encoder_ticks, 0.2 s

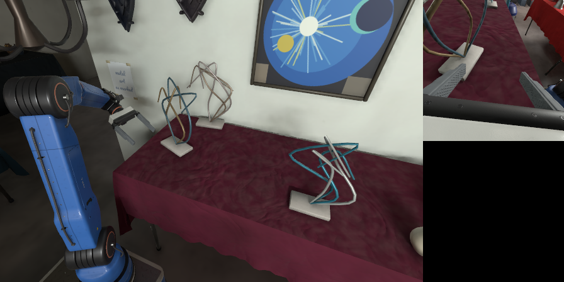R joints -31 8 111 -43 103 -44, 730 -5 96, -12 -85 -51, -99 13 1, 127. Camera 60 -653 684, 75 31 -58, 38 -92 1
1694,2144,3312,1559,3215,1544,127

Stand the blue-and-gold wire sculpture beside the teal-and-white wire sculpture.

1717,2217,3240,1549,3246,1556,127
